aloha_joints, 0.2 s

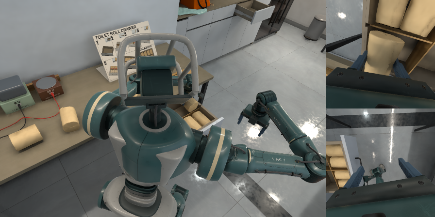R joints 93 80 -86 118 -90 93 58, 386 -367 942, 8 -3 -100, -34 -94 0, 98. L joints 75 1 -88 54 64 -74 115, 600 -13 795, 27 -1 -96, -82 52 -24, 68. Torso joints 338. Base. Camera -387 -146 1727, 66 20 -72, 35 -93 7
[1.316, 0.025, -1.528, 0.949, 1.120, -1.284, 2.003, 0.62, 1.624, 1.394, -1.505, 2.062, -1.578, 1.628, 1.018, 0.89, 0.338, 0.000, 0.000, 0.000]

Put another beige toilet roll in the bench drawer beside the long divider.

[1.284, 0.007, -1.533, 0.907, 1.100, -1.249, 1.991, 0.61, 1.624, 1.394, -1.505, 2.063, -1.578, 1.628, 1.018, 0.89, 0.338, 0.000, 0.000, 0.000]
